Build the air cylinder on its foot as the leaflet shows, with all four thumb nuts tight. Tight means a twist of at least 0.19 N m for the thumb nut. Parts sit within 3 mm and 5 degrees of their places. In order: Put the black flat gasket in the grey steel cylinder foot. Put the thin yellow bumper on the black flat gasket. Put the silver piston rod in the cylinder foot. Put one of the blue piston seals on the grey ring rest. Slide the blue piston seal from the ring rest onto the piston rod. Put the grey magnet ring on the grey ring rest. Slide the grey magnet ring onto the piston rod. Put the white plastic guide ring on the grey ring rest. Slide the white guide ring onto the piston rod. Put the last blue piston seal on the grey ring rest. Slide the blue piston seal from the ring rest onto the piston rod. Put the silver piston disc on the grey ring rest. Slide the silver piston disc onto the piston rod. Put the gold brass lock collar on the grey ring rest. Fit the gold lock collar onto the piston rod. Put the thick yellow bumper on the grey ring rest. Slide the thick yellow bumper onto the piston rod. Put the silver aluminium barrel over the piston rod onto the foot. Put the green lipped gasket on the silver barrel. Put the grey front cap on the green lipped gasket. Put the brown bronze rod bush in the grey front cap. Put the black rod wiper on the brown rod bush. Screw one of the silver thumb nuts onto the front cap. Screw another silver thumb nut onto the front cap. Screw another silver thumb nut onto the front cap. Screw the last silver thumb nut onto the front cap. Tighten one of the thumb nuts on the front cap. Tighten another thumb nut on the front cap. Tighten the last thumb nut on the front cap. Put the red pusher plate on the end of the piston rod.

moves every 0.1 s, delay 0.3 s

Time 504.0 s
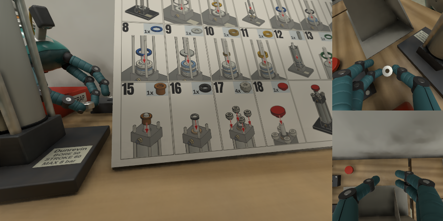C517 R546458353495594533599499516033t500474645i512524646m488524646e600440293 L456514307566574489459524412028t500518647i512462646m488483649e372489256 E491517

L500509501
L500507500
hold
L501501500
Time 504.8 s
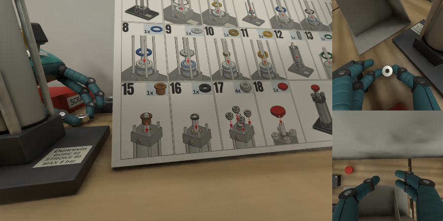C517 R546458353495594533599499516033t500474645i512524646m488524646e599440293 L454519306566574489459524412028t500518647i512462646m488483649e371492254 E491517

E548481
E582467
E609457
E621452
E615454
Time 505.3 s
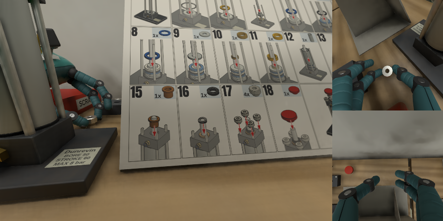C514 R560459347499594534600499504033t500474645i512524646m488524646e607442281 L464520310564574482449524417028t500518647i512462646m488483649e376493268 E498515

E592463
E557477
hold
hold
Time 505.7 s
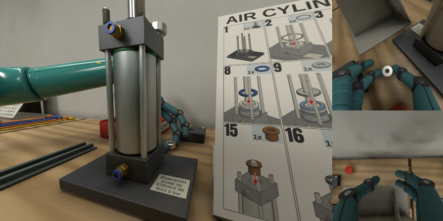C503 R611465302515594530590499456033t500474645i512524646m488524646e620447222 L508525315548574453416524451028t500518647i512462646m488483649e411498320 E526503

hold
hold
hold
hold
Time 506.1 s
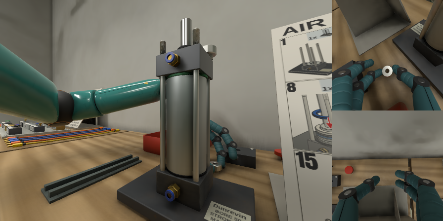C500 R621466285519594528583499444033t500474645i512524646m488524646e618448204 L521527313541574447410524464028t500518647i512462646m488483649e425499332 E534500

Lt500497499m500506498
Lt500499500m500502500
Lt500501500i500499500m500499500
L501500499t500502500i500497500m500498500
L501496499t500504500i500496500m500497499
L500491499t500505500i500495500m500496499
L500488500t500510499i500496500m500491499
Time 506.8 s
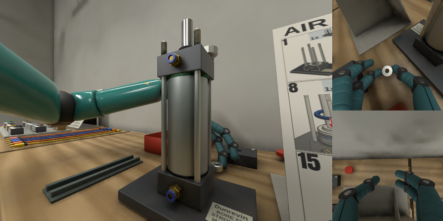C499 R621466285519594528583499444033t500474645i512524646m488524646e618448204 L521527313541574447410524464030t500518647i512462646m488481649e425499332 E534500

L500487500500499500500t500507498i500499500m500493499
L501487502503493503500t500504498i500503500m500496499
L502489504508486507500t500500499i500505500
L503491505510481510500i500506500m500501499
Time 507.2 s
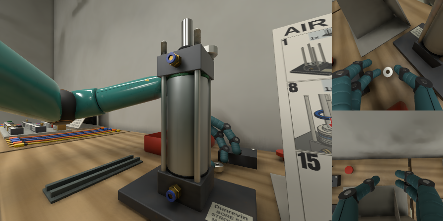C499 R621466285519594528583499444033t500474645i512524646m488524646e618448204 L521523312541574447410524464043t500526647i512457646m488475648e426497333 E534500

L503493505510479512500i500507500
L503494505510478513500i500507500
L503494504509478514500i500507500
L502493502507478515500i500507500
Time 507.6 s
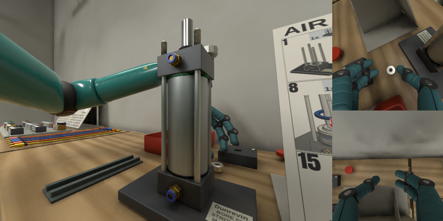C499 R621466285519594528583499444033t500474645i512524646m488524646e618448204 L522519315541584465417519447042t500528645i512462646m488474647e427489335 E534500

L501493499506478515500i500506500
L499496496505478516500
L498499494504478517500
L499503493502478517500e532488501
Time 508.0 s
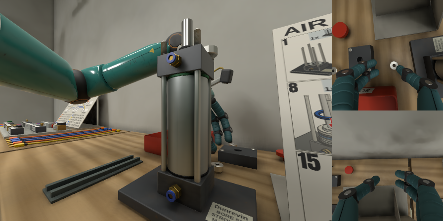C499 R621466285519594528583499444033t500474645i512524646m488524646e618448204 L523516316529595488436511424038t500527645i512471647m488474646e437481337 E534500

L499506493501479515500i500501500e526485500
L498511495501486510500e514488500
L498515497500494505500e505498500
L499511499e501502500
